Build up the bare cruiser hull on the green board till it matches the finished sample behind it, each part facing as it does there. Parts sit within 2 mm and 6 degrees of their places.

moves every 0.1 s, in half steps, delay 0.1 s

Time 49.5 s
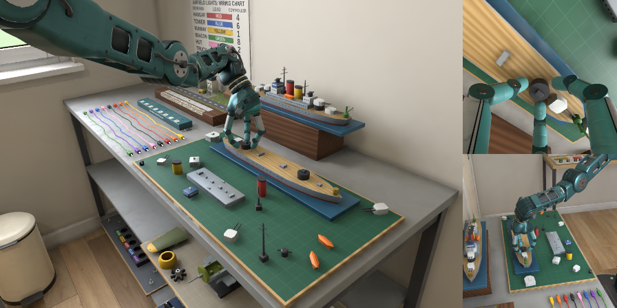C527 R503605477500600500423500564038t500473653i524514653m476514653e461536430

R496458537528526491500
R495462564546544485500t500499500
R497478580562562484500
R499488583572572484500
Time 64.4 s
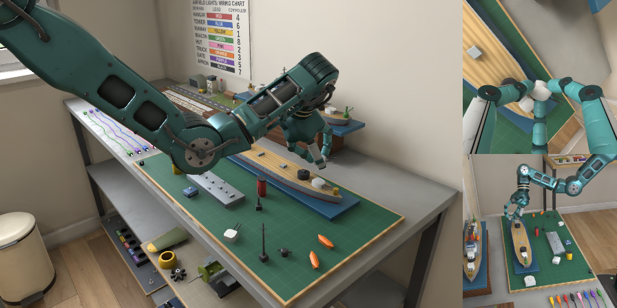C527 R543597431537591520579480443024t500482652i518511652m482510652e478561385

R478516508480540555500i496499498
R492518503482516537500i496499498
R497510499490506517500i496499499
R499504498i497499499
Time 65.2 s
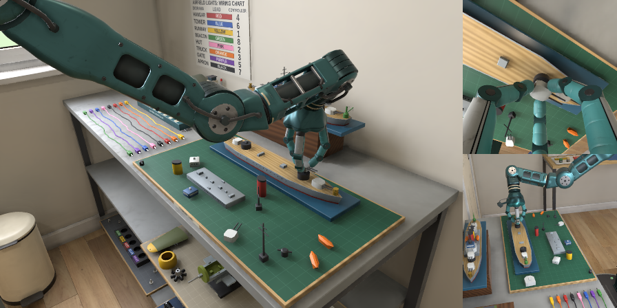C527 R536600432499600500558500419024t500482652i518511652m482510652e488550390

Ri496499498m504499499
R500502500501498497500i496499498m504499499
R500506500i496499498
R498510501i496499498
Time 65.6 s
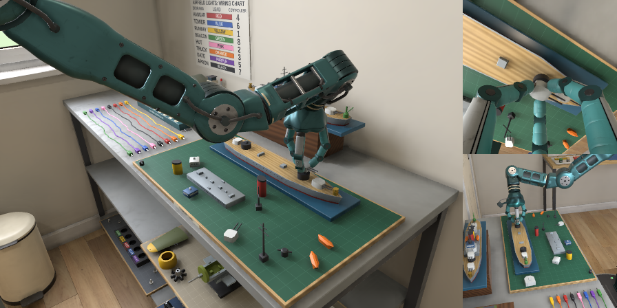C527 R537600432500600500559500419024t500482652i518510652m482510652e487550390

R500512500i496499498
R500512500i496499499
R500508500t500501500i496499499
Ri496499499
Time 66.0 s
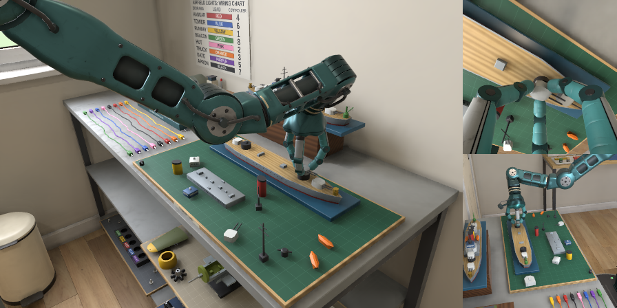C527 R536603432500600500559500419024t500482652i518510652m482510652e487551390

Ri496499499m503499499
Ri496499499
Ri496499498m504499498
Ri498500499m502499499
R500500500t500499500i500500501m500500501
Ri501501500m499501500
Rt500498500i501501500m498501500
R500500500t500497500i502501500m498501500
R500498500t500497500i503502500m497502500
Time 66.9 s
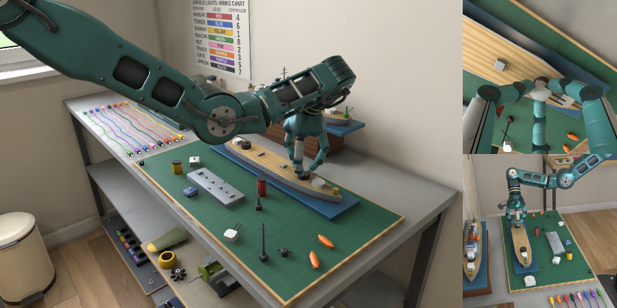C527 R536603432500600500559500419026t500481652i519511652m481511652e487551390

R500496500t500495500i504502500
R500494500i502501500
Rt500497500
hold
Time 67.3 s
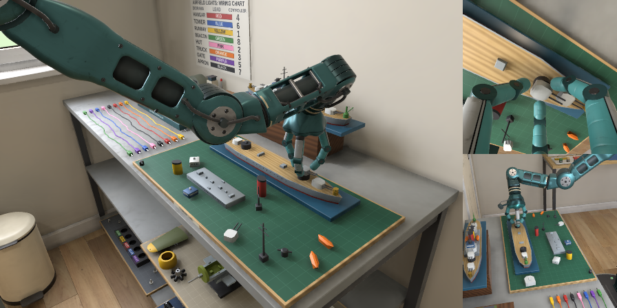C527 R536602432500600500559500419034t500475653i523513652m478513652e487551390

hold
R500496500
R500486500e500484500
R500472500e500468500
R500458500e500458500
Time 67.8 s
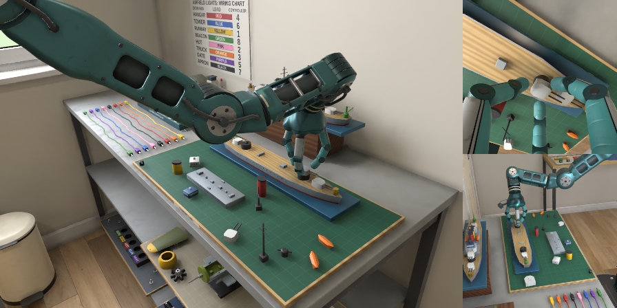C527 R536601432500600500559500419035t500474653i523513652m478513652e487550390

R499448498e500456500
R500446500e500454500
R500452500e500456500
R500458500e500458500
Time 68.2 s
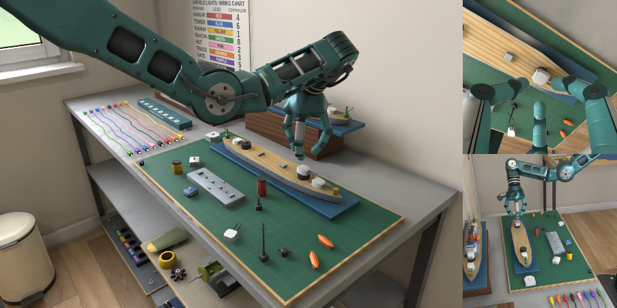C527 R536590432500600500559500419035t500474653i523513652m478513652e487540390

R500458500e500458500
R500456500e500458500
R500458500e500458500
R500460500e500458500
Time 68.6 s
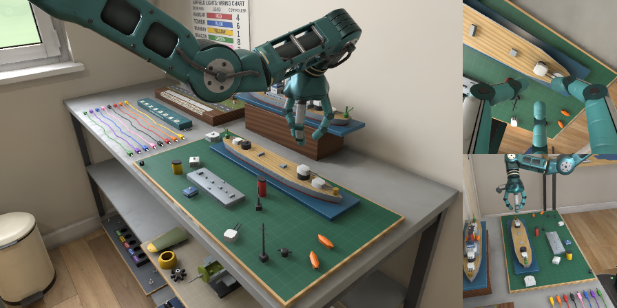C527 R536581432500600500559500419035t500474653i523513652m478513652e487531390

R500462500e500458500
R500470500e500458500
R500482500e500472500
hold
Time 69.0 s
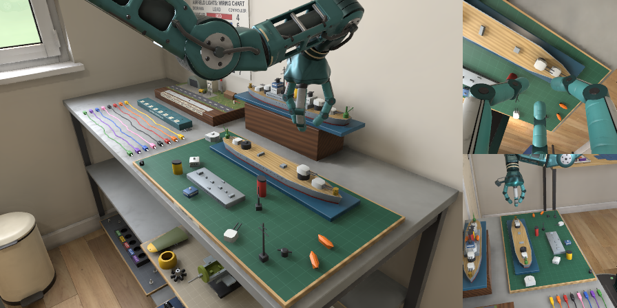C527 R537573432500600500559500419035t500474653i523513652m478513652e487522390

hold
hold
hold
R497494495497506499500t500498500i501501500m498501500
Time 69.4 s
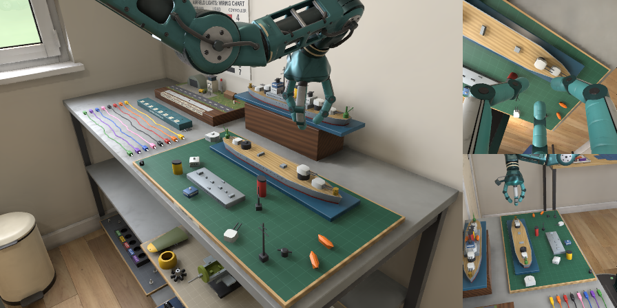C527 R537572432500600500559500419035t500474653i523513652m478513652e487521390

R491496484494516499500
R476536458487540499500
R459582431481568501500
R440602413481586501500
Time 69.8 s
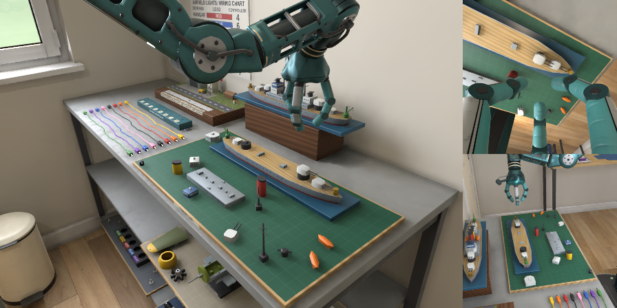C527 R534574428500600495547495412039t500472653i524514652m476514652e483526388

R425600406483594497500
R412590408488596496500
R407576414494594492500
R404560421502590489500
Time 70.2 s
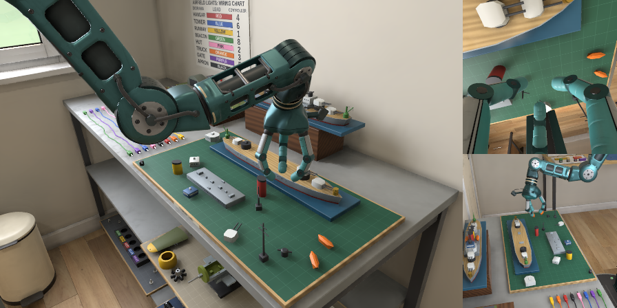C527 R519595408493599485481484403039t500472653i524514652m476514652e459545375

R404546428508586487500
R412530437511578485500
R426520449511564485500
R452520470509540489500
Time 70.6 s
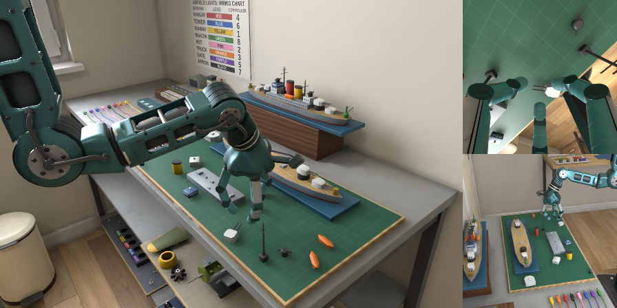C527 R499606393495600495425493434039t500472653i524514652m476514652e426551362

R476524487505520494500
R493518497
R500508500
hold
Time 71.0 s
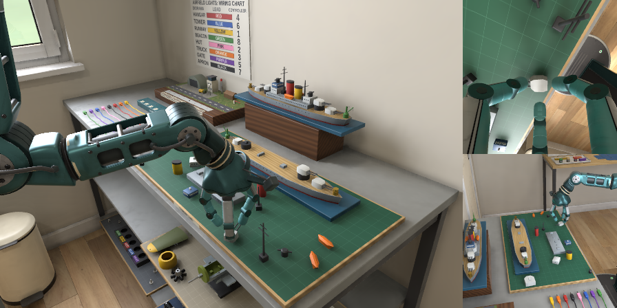C527 R492610388501600500413501450039t500472653i524514652m476514652e414550358

hold
R499508498500498500500
R499518498499496503500t500503500i498499500m502499500
R500524500t500505500i496498500m504497500
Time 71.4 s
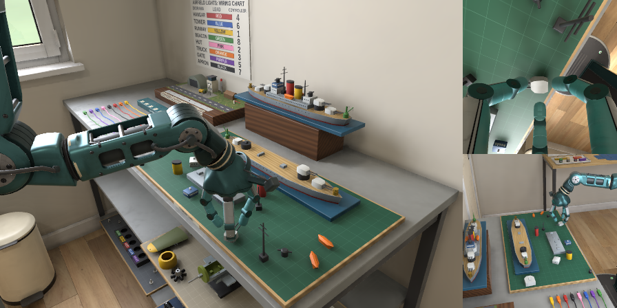C527 R492611388500600500414500450039t500472653i524514652m476514652e414550358

R501522502500498500500t500505500i496498500
R500514500t500505500i496498500m504497500
R500506500t500505500i496498500m504497500
Rt500505500i496498500m504497500
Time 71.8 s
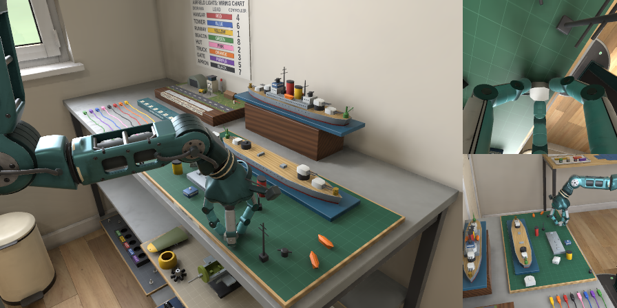C527 R492615388499600500414499448029t500478653i520512652m480512653e415550358

Rt500501499i499499499m501499499
Rt500503498i496498498m504498498
hold
hold
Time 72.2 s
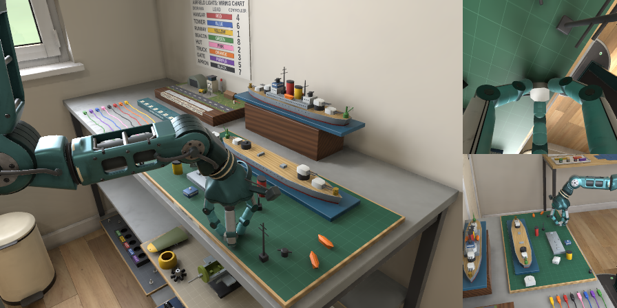C527 R492615388500600500414500448026t500480652i519511652m481511653e415551358

R499482503
R501460512500496500500
R506428544500484500500
R511410580500472500500
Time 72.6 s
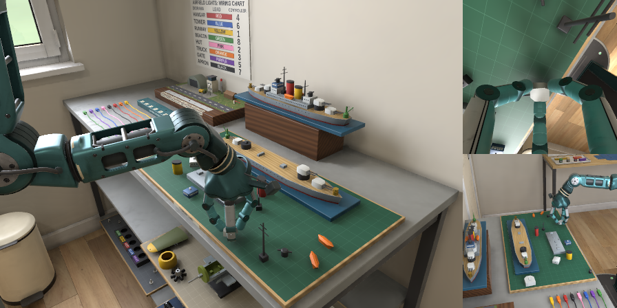C527 R492611389500600500415500447026t500480652i519511652m481511653e415551358

R518430614500458500500
R519466637501450502500
R521488646501448502500
R520496649501448502500
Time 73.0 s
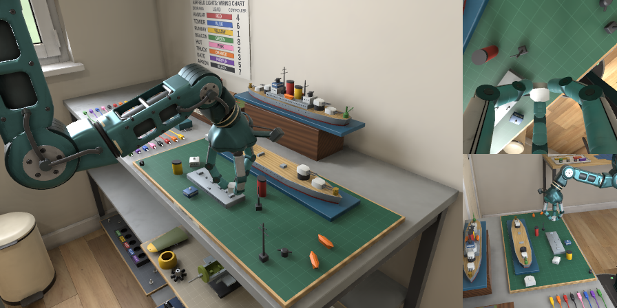C527 R495597411500600499433500426026t500480652i519511652m481511653e429551363

R520498649501446502500
R520498649503446501500
R519498647503446501500
R520500644503448501500
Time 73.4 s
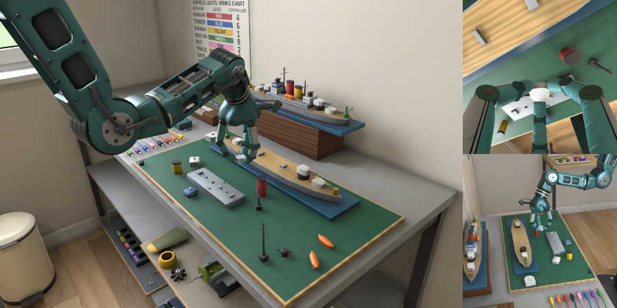C527 R500597443500600499467499406026t500480652i519511652m481511653e447547381

R517498630504454499500
R515498609504460499500
R510506578503472501500
R507516546503484501500
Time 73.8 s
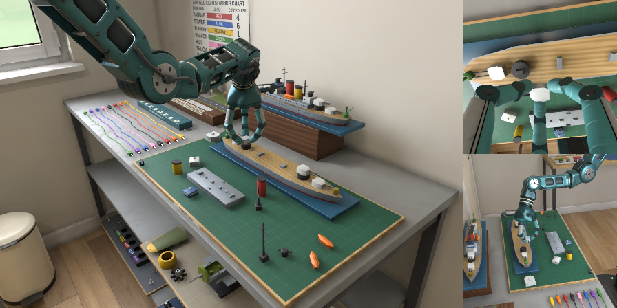C527 R504597470500600499501499400026t500480652i519511652m481511653e461533403

R504518519502492499500
R502510506
hold
R500502500
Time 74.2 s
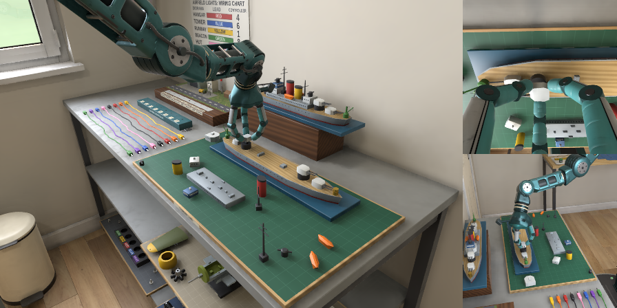C527 R505600477500600499509499400026t500480652i519511652m481511653e466526410

hold
hold
hold
R499502498501502502500
R497504499503504501500
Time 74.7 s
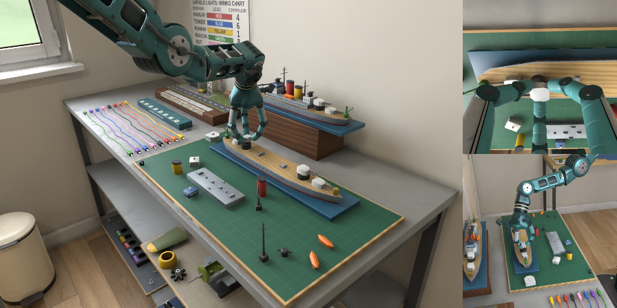C527 R505600477500600500509500400026t500480652i519511652m481511653e466526410

R498506501
R498510501
R501510502
R500510500
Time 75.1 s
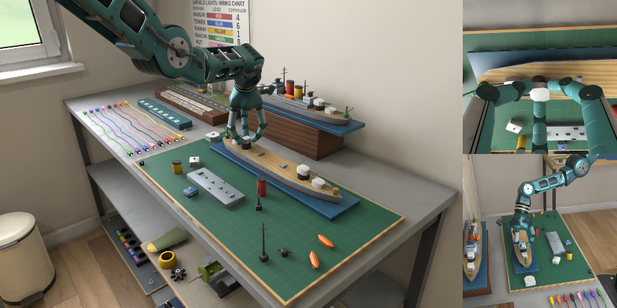C527 R504602477500600501507501400026t500480652i519511652m481511653e465526409

hold
hold
hold
R500502500
hold
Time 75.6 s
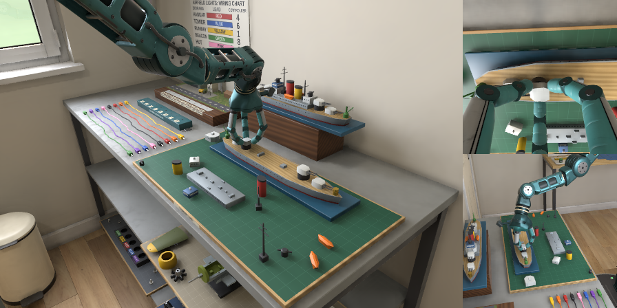C527 R504603477500600501507501400025t500480652i519511652m482511652e466526410

hold
Rt500501500i497499499m503498499
R500500500i499500500m501499500
Rt500499500i501500500m499500500
R500500500i501501500m499501500
Rt500498500i502501500m498501500
R500498500t500497500i502501500m498501500
R500496500t500496500i503502500m497502500
R500492500t500498500i501501500m499501500
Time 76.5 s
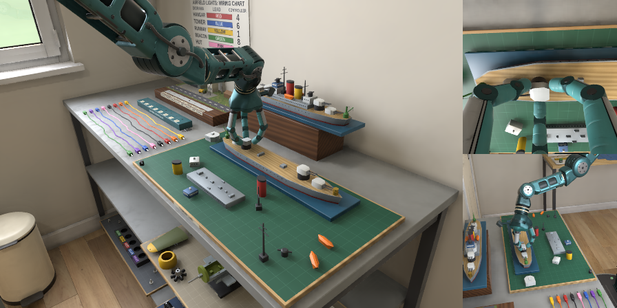C527 R504603477500600501507501400031t500477653i521512653m479512653e466526410

R498480497500498500500t500493500i505503500m494503500
R494470487498492501500t500488500i510506500m490506500
R479470463500472500500t500484500i514508500m486508500
R460478435500452500500t500483500i515509500m485509500
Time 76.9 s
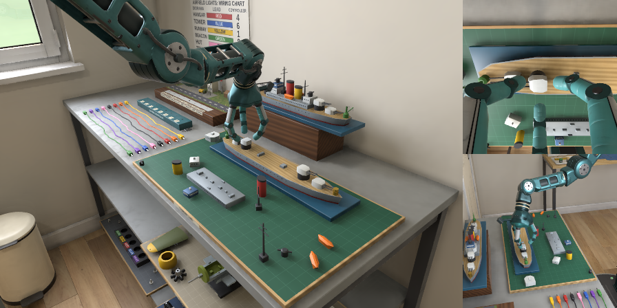C527 R503598475500600500512501401049t500466653i528516653m472516653e464528408

R444488408498434501500t500483500i516509500m484509500
R433496388498420501500t500483500i516509500m484509500
R430502381498412501500t500488500
R432510387498414501500
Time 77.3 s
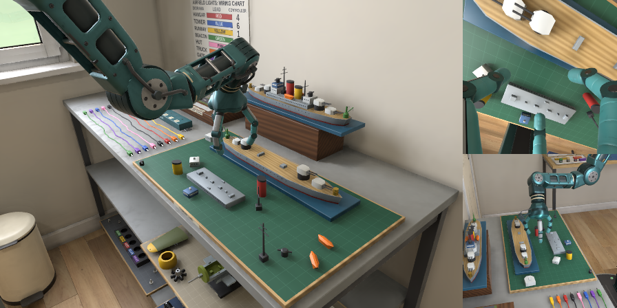C527 R491596454500600501559500420093t500445653i547527653m453527653e457540394

R441536404497428502500
R454558427497444502500
R474558455497466502500
R490542482498486501500
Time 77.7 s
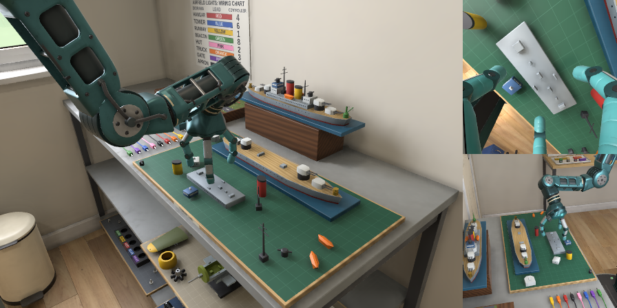C527 R479604436500600500590500457101t500441653i551529653m449529653e448546383

R498522497
hold
hold
hold
R500504500
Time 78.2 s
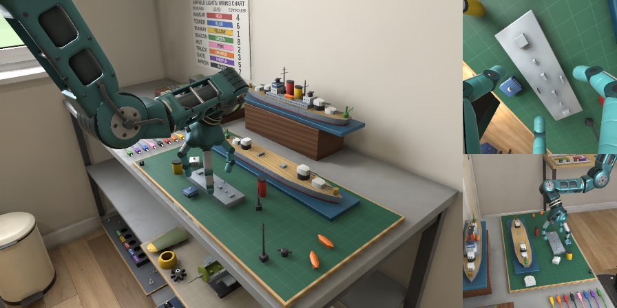C527 R479608435500600500591500460101t500441653i551529653m449529653e447547382

R500512500
R500524500
R500530500t500504500i498499500m502499500
R501524502t500506500i496498500m503498500
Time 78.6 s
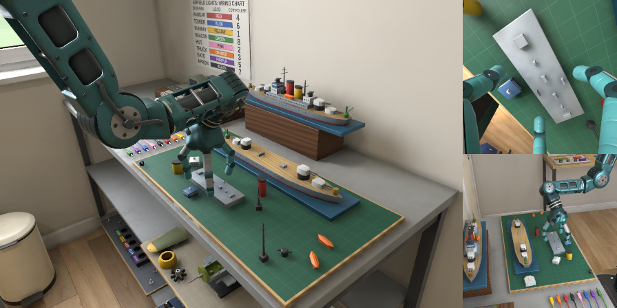C527 R478611435500600500591500460101t500441653i551529653m449529653e447547382

R501516502
R500508500i496498500m504498500
R499504498t500503500i496498500m504498500
Rt500504500i496498500m504498500
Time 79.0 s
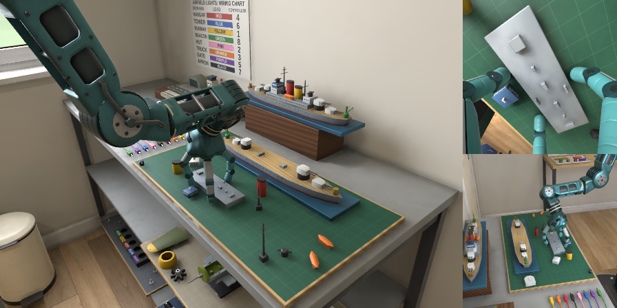C527 R479615435500600500591500460092t500446653i547527653m452528653e448546382

Rt500504500i496498500m504498500
Rt500505500i496498500m504498500
Rt500505500i496498500m504498500
Rt500505500i500500499m504497500
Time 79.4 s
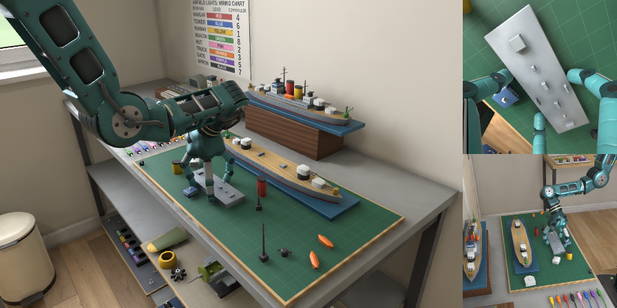C527 R478615435500600500591500460083t500451653i543525653m457525653e448547382

R500500500t500501500m504497500
Rm505497500
Rm505497499
Ri500500501
Rt500504499i495497500m504498499
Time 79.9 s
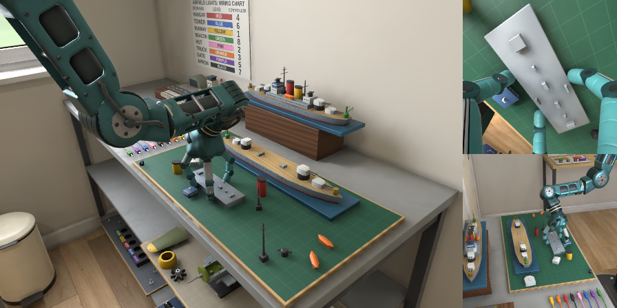C527 R478615435500600500591500460077t500454653i544525652m462522653e448547382

Rt500508498i490494499m507496498
Rt500510498i487492498m511494497
R500496500
R500480500
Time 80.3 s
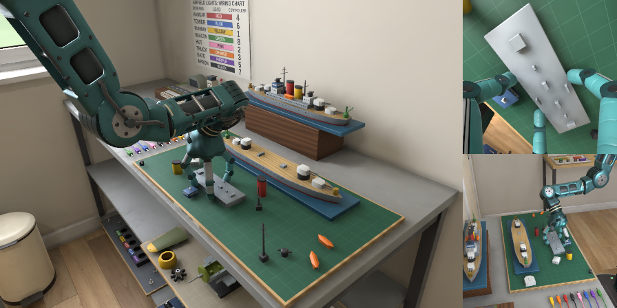C527 R479615435500600500591500459072t500458652i543525652m465520652e448547382

R500464500
R503454501
R508452504502496496500
R531460520509480484500
